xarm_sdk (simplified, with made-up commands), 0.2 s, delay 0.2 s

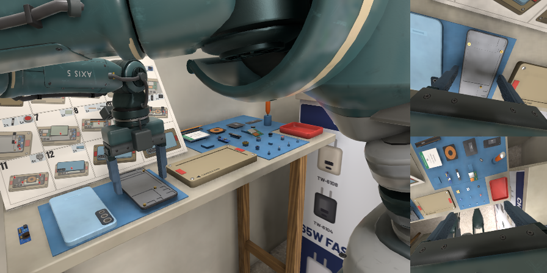R 380 -220 239, 0 0 -100, 0 -100 0, 110. L 365 218 24, 0 0 -100, 1 -100 0, 88. Base. Camera -116 395 271, 77 -56 -31, -60 -80 -6
right.set_servo_cartesian([380.0, -220.0, 239.0, 179.9, 0.0, 0.0])
right.set_gripper_position(850)
left.set_servo_cartesian([365.1, 217.8, 23.8, -179.8, -0.1, 0.5])
left.set_gripper_position(680)
base.move(0.0, 0.0, 0.0)

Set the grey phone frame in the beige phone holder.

right.set_servo_cartesian([380.2, -220.1, 238.8, 179.9, 0.0, 0.0])
left.set_servo_cartesian([365.6, 217.7, 19.7, -179.8, -0.1, 0.4])
